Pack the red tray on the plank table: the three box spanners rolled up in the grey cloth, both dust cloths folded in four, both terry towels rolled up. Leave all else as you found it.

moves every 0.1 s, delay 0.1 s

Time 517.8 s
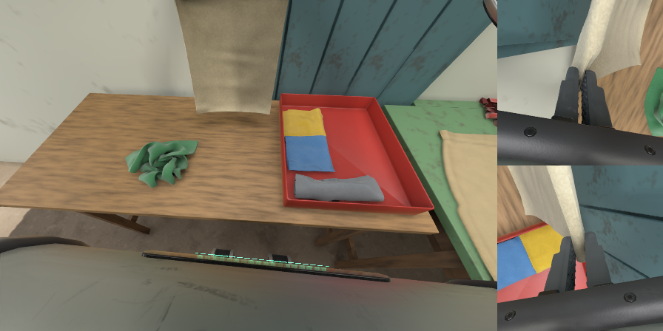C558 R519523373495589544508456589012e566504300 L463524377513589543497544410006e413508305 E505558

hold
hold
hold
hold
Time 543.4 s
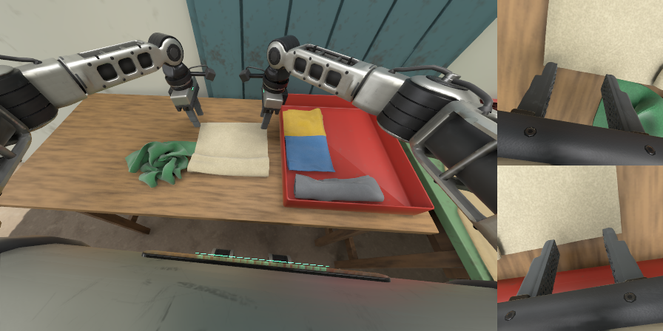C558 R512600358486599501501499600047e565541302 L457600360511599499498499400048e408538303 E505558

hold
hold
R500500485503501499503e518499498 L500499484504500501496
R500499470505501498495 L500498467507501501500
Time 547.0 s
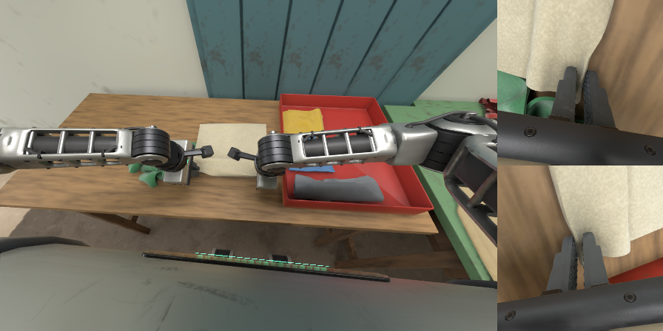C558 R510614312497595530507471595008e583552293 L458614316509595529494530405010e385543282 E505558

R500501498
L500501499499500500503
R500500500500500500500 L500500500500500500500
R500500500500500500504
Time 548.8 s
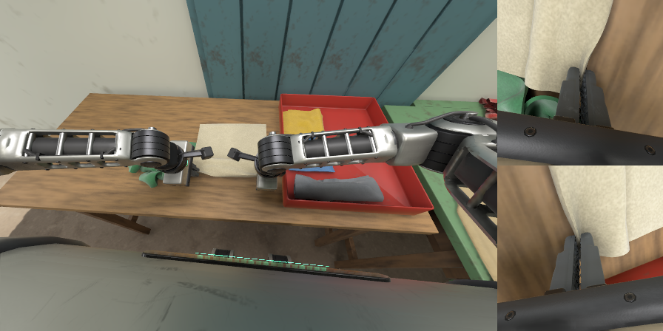C558 R510614312497595530507470595004e583552293 L458614315509595530494530405004e385544281 E505558

R500500500500500500500
hold
hold
R499499492495499500500 L498499491495500499500
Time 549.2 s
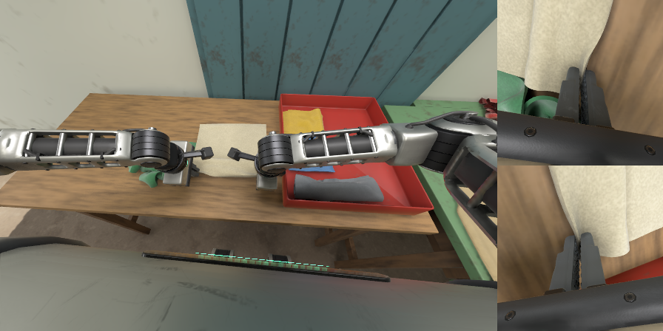C558 R510614312497595530507471595005e583552293 L458614315509595530494530405005e385544281 E505558

R498498483491499501500 L496497482490500499500
R498496479490500501500 L495496478488500499500
R499496480489500500500 L495496480488500500500
R499494488487500500500 L495493488487500501500
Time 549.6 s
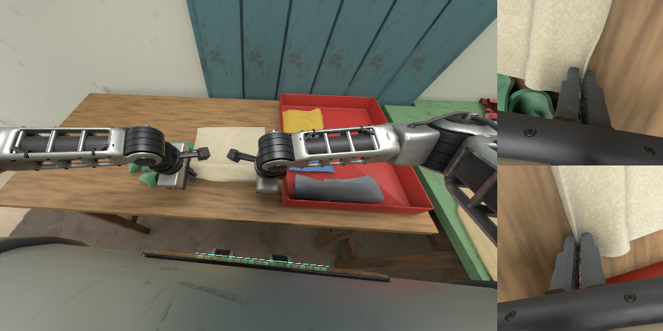C558 R510613307496598522507479597004e584552293 L457613310510597521495522403005e383542280 E505558

R500492497486500501500 L496490498486501501500
R501489506486500501500 L498487507485501501500
R502486512486499500500 L499485512486501502500
R502486517486499500504 L500485517486501502500
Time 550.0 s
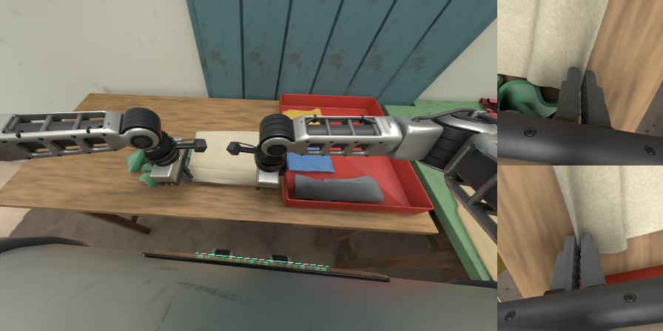C558 R509610304494600501507499600004e584550293 L455609307509600500494500400004e384539282 E505558

R502488520486500500500 L500487520486500501500
R502491522485500501500 L500490523485500501500
R502494523485500501500 L500493525486501502504
R503497524486500500500 L501497525486501502500
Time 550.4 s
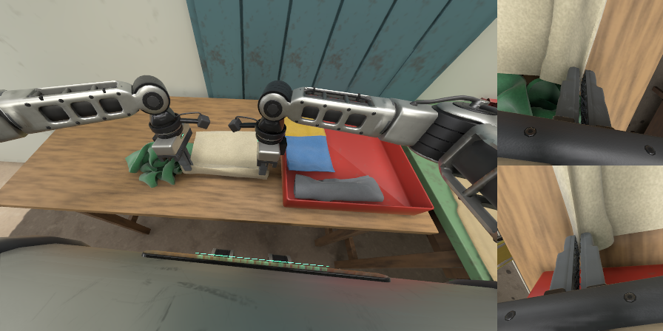C558 R509604311493598480506521598004e580548296 L455603315508597479493479402004e390539289 E505558

R503500524486499500500 L501500525486500501500
R503503523486499500500 L501503524486500501500
R503506522486500500500 L500506521486501501500
R502508518486500500500 L500510518486501502500
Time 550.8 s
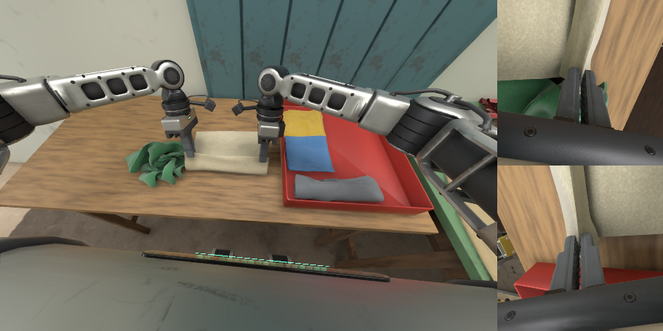C558 R510604321492591460504541591004e571548299 L456603325507591459493459409004e401541299 E505558

R502510514487499501500 L500512514487501502500
R502510510488499500500 L500512509488501501500
R502510506490500500500 L500511505490500501500
R502509503491500500500 L499509503492500501500
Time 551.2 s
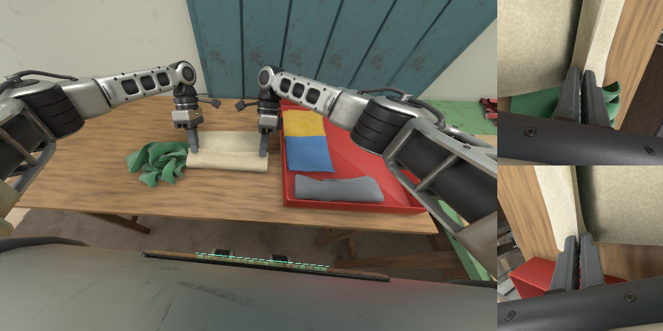C558 R510608327491581442503558581004e555549300 L457607331505581441492442419004e415545305 E505558

L499505502495501501500
hold
R502500500
hold
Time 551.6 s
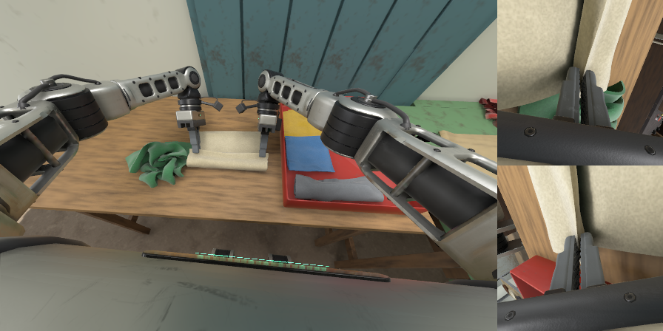C558 R511610328490576436503564576004e543548299 L457610332504576435492435424004e422547307 E505558

hold
R501501500500500499514 L499500500500500500514
hold
hold
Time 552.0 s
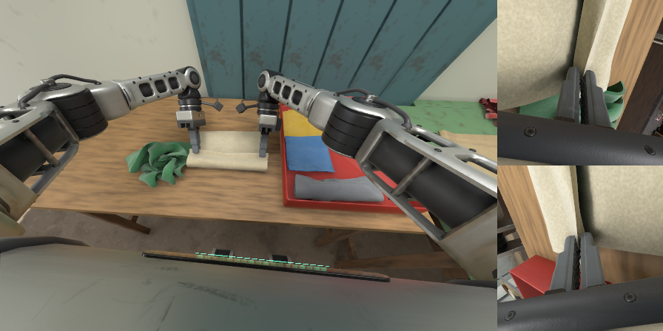C558 R511610328491576436503564577016e544548299 L457610332504576435492435424016e422547307 E505558

hold
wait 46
R500499501501500500500 L500499501501500500500
R500495504506500499500 L500495503506500501500e489490498
R501490506511501499505 L501490505512499501505
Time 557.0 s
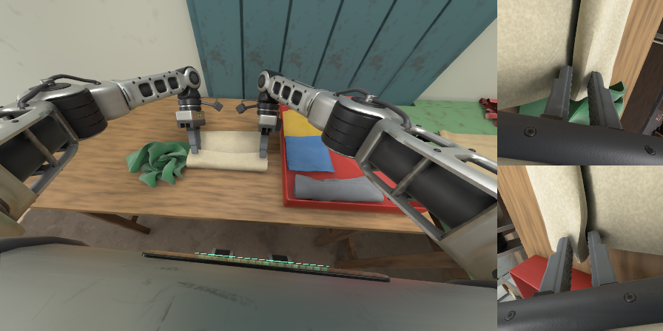C558 R511610328491577437503564577018e544548299 L456610332504576435492436424018e421547307 E505558

R501487507515501499500 L501487507516499500500
R500487506516501499500e537489503 L501487507517499500500
R499489503514500499500e529489501 L501490503514500499500
R500492499511500499500 L501492499511500499500
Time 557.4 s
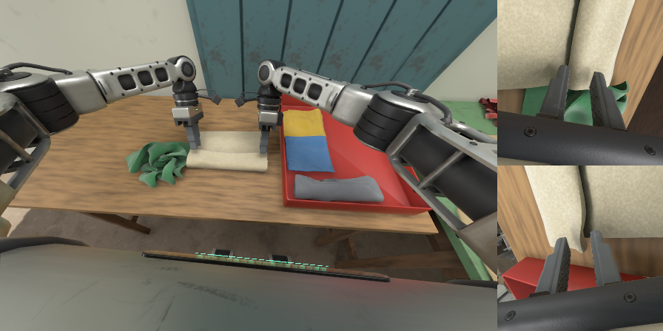C558 R511605331492588453505547588023e560546301 L457605335504588453493453412023e412541305 E505558

R500494498510500500500 L500494498510500499500
R500494497510500500504 L500495498510499499504
R500496496510500500500 L500496496509499499500
R499498494509500499500 L500498493509500500500
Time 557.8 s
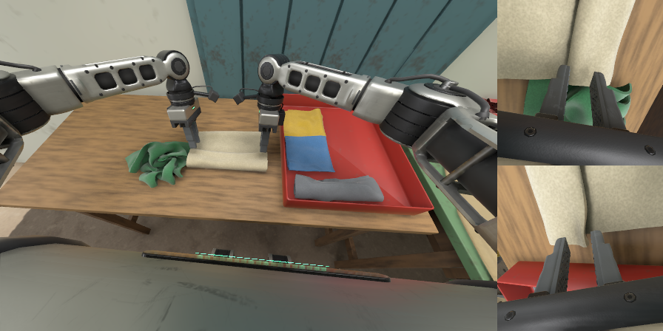C558 R511602330493595468506532595027e569543300 L457602334505594468493468406027e404538301 E505558

R500499493509500499500 L500499492509500500500
R500499493509500500500 L500499492509500499500
R500500492509501500500 L500499492509500499500
R499500491509501499505 L500500491509499499505
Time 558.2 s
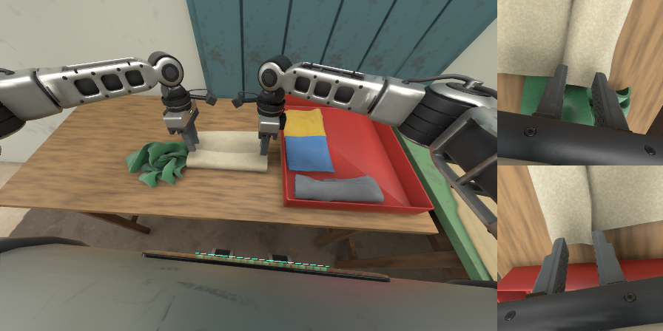C558 R511601327494598482506518598027e575543299 L457601331506598481493481402027e398537297 E505558

R499500491509500499500 L500501490509499499500
R499500491509500500500 L500501490510500500500
R500501492510500500500 L500501491510500500500
R500502492510500499500 L500502492510500499500e490497490
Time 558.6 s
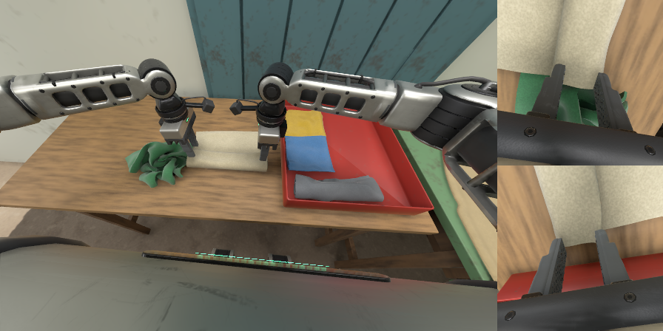C558 R511601324495600496507505600032e580542298 L457601327507600495494495400032e393537292 E505558

R499502492510500499500 L499502492510499499500
R499503492511500499500 L499502492511499500500
R500505491514501499500 L499506491514500500500
R500507491516501499500e503502498 L500508491516500499500
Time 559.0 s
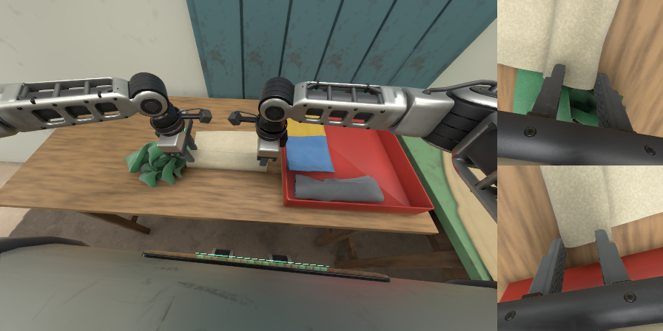C558 R510602320496599511507489599032e582542297 L457602324507599511495511401032e388536288 E505558

R499505494511500500500e502500499 L500505493511500499500
hold
hold
hold
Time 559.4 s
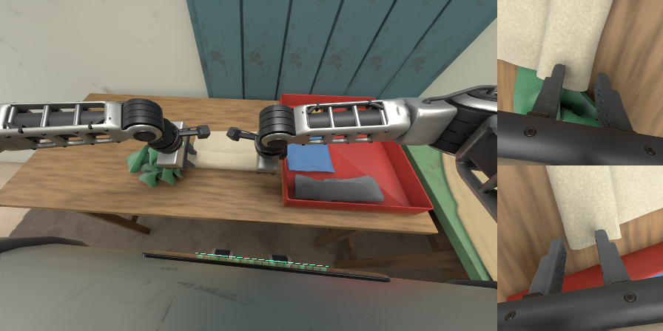C558 R510605318497596527507474596032e583543296 L457604321508596526495527404032e385538284 E505558

R498508502505500499500 L499509502505500499500
R497517503510500499500 L499518504510500499500
R497520501508500500500 L499521503508500499500
R499518500503500500495 L500517501503500500495
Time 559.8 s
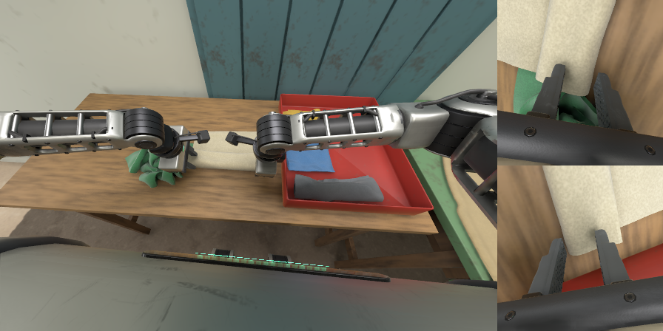C558 R510608319498594533507467594032e582545296 L456608322509594533495533406032e385540282 E505558

R500511499 L500511499
R500505498500500500495 L500505498500500500495
R500501498 L499502498
R500501497500500500495 L499501497500500500495
